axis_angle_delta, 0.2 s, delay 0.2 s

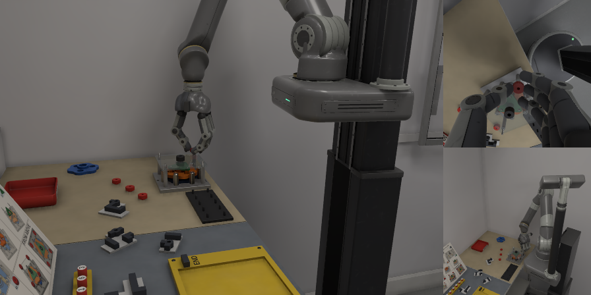R 371 -210 99, 0 0 -100, -91 41 0, 19, tips 0 -20 175, 30 13 176, 0 23 179, -30 13 176. Base. Camera 500 1081 467, -16 -95 -28, -99 16 2

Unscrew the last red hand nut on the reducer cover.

position: -0.1 0.0 -0.1; rotation: 0.00 0.00 -1.00 17.7; gripper: 2.8; thumb: 0.0 -0.5 0.0; index: 0.0 0.6 0.0; middle: 0.0 0.5 0.0; ring: 0.0 0.6 0.0
base: 0.0 0.0 0.0
